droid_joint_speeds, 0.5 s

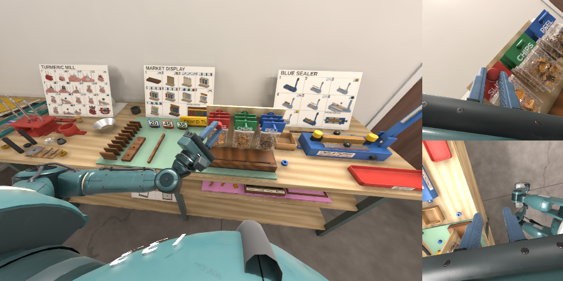R joints 139 67 -109 106 -64 111 -58, 366 -342 333, -1 0 -100, -99 -14 1, 35. L joints 41 52 -76 129 116 51 -138, 463 91 217, 85 -42 31, 6 -50 -87, 21. Torso joints 352. Base. Head 14 42. Camera 111 20 487, 72 18 -67, 24 -97 0

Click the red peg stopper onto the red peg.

[0.00, 0.00, 0.00, 0.00, 0.00, 0.00, 0.00, 0.68, 0.00, 0.00, 0.00, 0.00, 0.00, 0.00, 0.00, 0.69, 0.000, 0.000, 0.000, 0.000, 0.00, 0.00]
